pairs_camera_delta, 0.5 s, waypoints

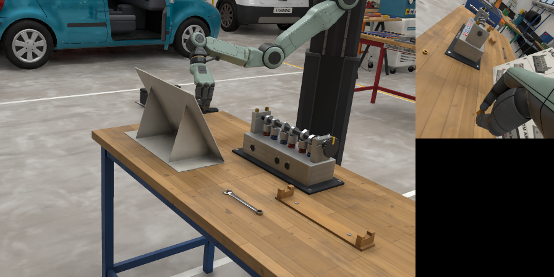R -12 -138 2015, -7 93 35, 28 35 -89, 0, tips 19 45 148, 21 71 150, 8 55 76, -13 52 67. Base. Camera 1549, 7 -93 -35

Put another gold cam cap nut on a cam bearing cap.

position x=+106 y=-13 z=-162 rotation rx=-0.4 ry=+4.6 rz=+1.3 thumb thumb_x=+2 thumb_y=+15 thumb_z=-5 index index_x=+2 index_y=-16 index_z=-5 middle middle_x=+0 middle_y=-1 middle_z=+0 ring ring_x=+0 ring_y=+0 ring_z=+0 | base forward=+0 left=+0 turn_left=+0.0
